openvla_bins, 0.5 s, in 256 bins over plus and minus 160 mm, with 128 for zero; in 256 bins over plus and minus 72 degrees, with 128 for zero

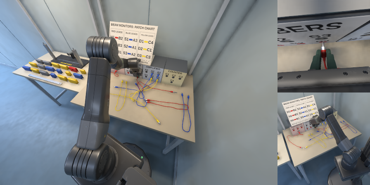R -9 -160 956, 13 29 95, 95 24 -21, 12. Base. Head -57 50. Camera 1531, 0 -64 -77

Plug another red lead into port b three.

131 121 134 128 128 128 1 128 128 128 128 128
